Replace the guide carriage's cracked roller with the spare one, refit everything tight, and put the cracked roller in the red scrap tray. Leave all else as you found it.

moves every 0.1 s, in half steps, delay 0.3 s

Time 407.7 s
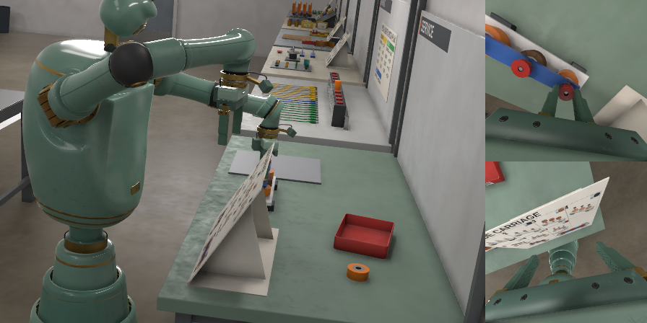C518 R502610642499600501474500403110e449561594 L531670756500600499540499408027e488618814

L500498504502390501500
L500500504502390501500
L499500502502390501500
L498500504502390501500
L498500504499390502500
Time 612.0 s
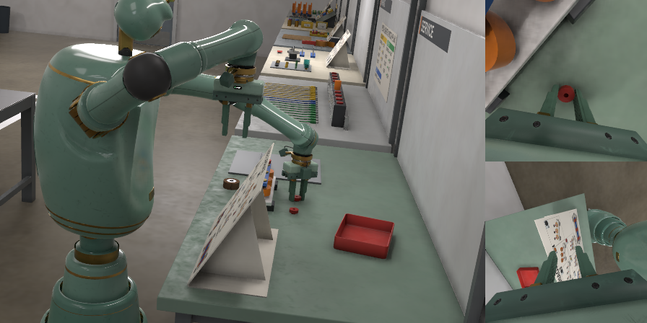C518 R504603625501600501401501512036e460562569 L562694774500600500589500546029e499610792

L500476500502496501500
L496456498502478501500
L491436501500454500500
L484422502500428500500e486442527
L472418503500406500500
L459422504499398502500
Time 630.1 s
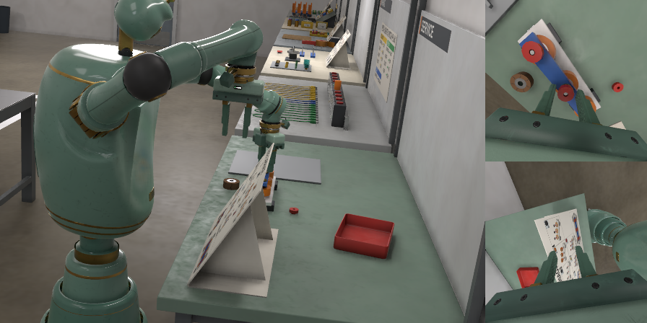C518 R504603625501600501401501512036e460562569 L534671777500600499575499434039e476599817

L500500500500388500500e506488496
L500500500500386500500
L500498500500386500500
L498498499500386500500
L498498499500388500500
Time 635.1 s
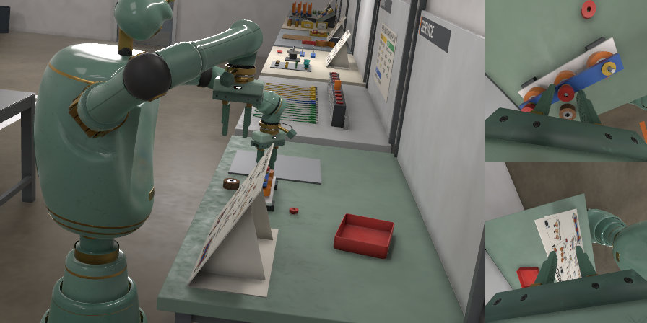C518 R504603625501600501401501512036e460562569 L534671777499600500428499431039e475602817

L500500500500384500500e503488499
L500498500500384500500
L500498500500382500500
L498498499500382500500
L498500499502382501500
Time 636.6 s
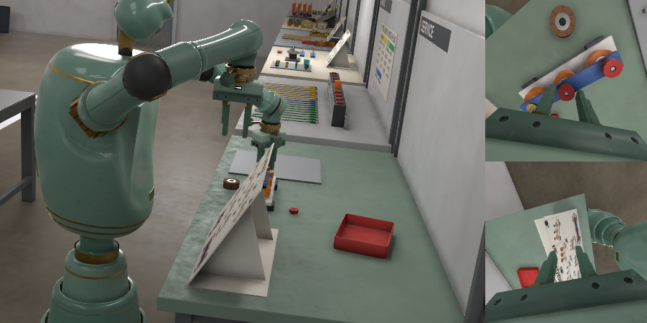C518 R504603625501600501401501512036e460562569 L534671776500600500561500580039e477596816

L498498499500382500500
L498498499500382500500
L500498500500384500500
L500500500500384500500e507486494
L500500500500398500480
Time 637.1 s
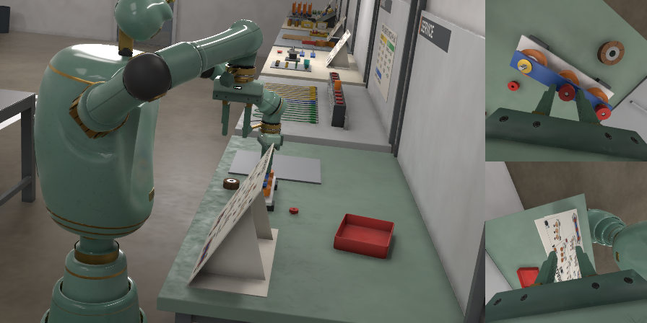C518 R504603625501600501401501512036e460562570 L535671777499600500456500590039e477593815

L498498499500480500500
L497500501500568500500
L501498498500608500500
L501498498500618500500
L501498498498618499500
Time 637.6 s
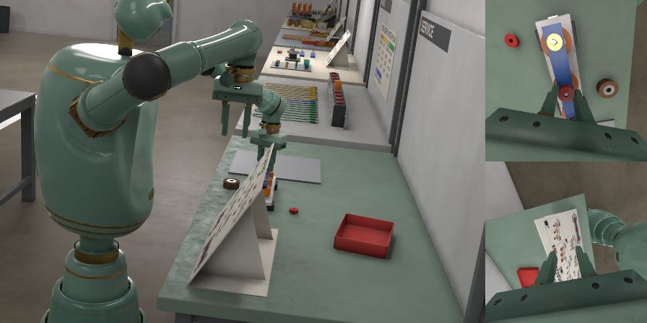C518 R504603625501600500401501512036e460562569 L534671777499600500424499565029e478592815

L501498498498618499500e497508503
L501498498498616499500
L501498498498618499500
L501498498498618499500
L501498498498616499500e500504500
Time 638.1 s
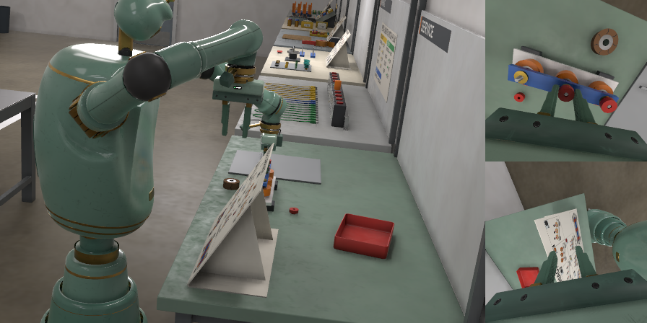C518 R504603625501600501401501512036e460562569 L534671777499600501523499597029e477595816

L501498498498604499500
L501498498500592500500
L501498498500586500500
L501498498500586500500
L501498498499584502500
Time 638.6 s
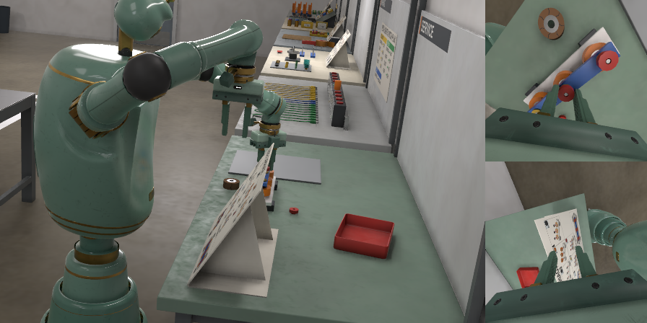C518 R504603625501600501401501512036e460562569 L534671777500600501594499534029e476597816

L501498498499584502500
L501498498498582499500
L501498498498584499500e500500500
L501498498500584500500
L501498498500582500500
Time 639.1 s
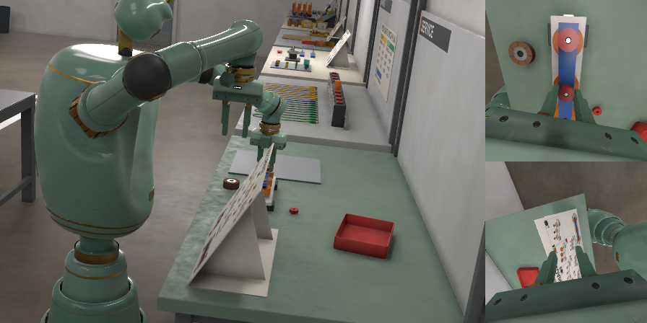C518 R504603625501600501401501512036e460562569 L534671777500600500590500457029e476599816

L501498498500582500500
L500498500500584500500
L500498500500584500500
L500498500500582500500
L500498500500582500500
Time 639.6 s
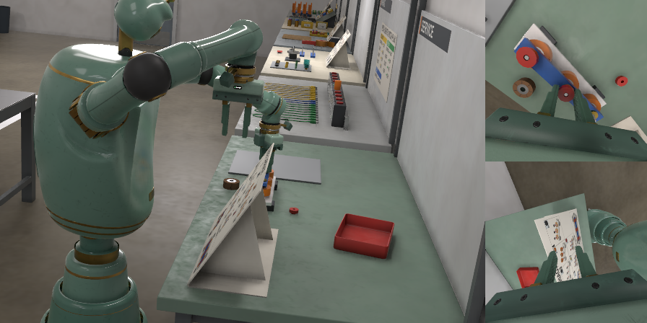C518 R504603625501600500401501512036e460562569 L534671777500600500533500406029e476600817

L500498500500582500500e500498500
L498498499500582500500
L498498499500582500500
L500498500499584502500
L500498500499580502500
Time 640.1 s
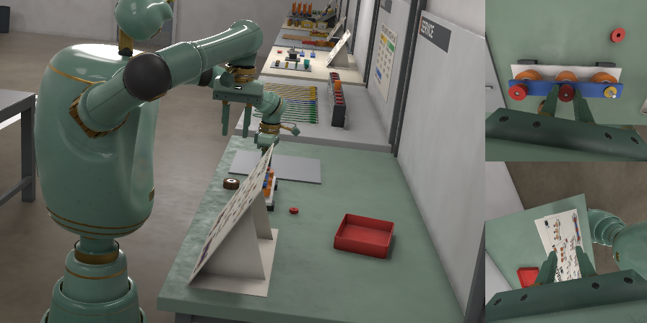C518 R504603625501600501401501512036e460562569 L534671777500600500457500410027e476601817

L500498500500490500500
hold
hold
hold
hold
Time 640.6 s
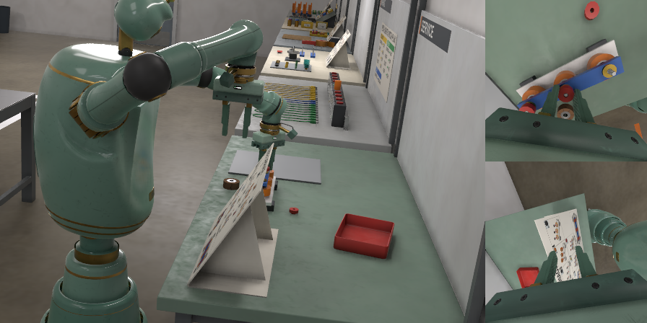C518 R504603625501600501401501512036e460562569 L534671777499600500433499425027e476602816

L498498499500496500517
hold
hold
L499500502
L499500502
L500496500501500498500
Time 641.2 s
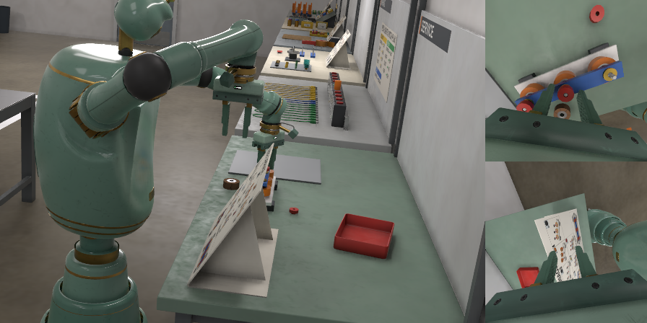C518 R504603625501600501401501512036e460562569 L534671777499600500435499424044e476602817

L498488499501498498500
L498476499500478500500
L501468498498454499500
L515460480498424499500
L529456458500400500500e542472472
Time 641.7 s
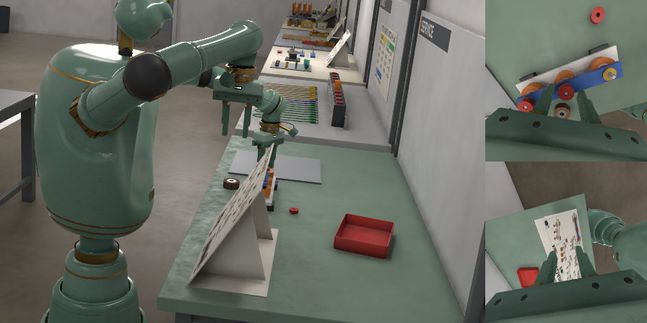C518 R504603625501600501401501512036e460562569 L534669777500600500440500420044e475601817

L547474435500390500500
L558500420500386500500
L559526417500386500500
L558542420500386500500
L552560429500386500500e562510422
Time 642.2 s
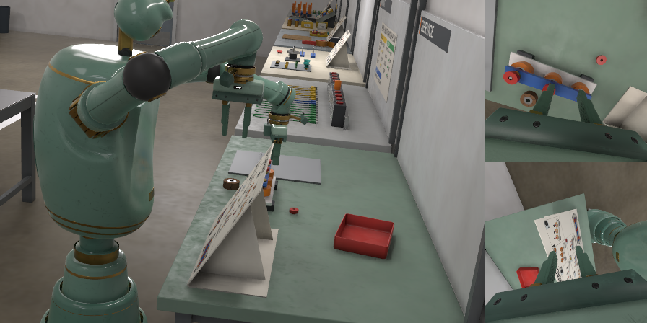C518 R504603625501600500401501512036e460562569 L543662764500600499526499403044e487596808

L543572440501386498500
L529578458501386498500
L515580476499388497500
L507562490499408497500
L501540498499434497500
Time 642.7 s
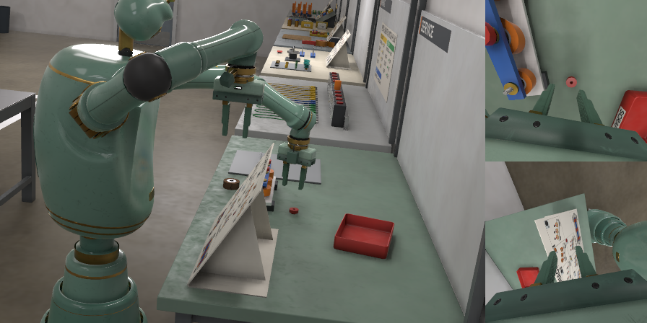C518 R504603625501600500401501512036e460562570 L556678746499600500597501478044e502600788

L498520499501462498500
hold
hold
hold
hold
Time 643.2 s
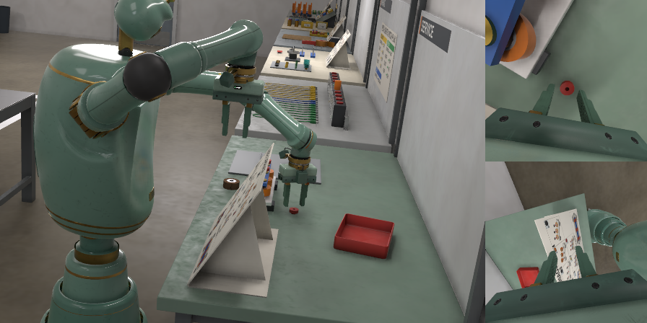C518 R504603625501600501401501512036e460562569 L557688745501600501595499530044e504604785

L504512502
L506524502
L504526502498500499500
L502520501e503508493
L500512500
hold
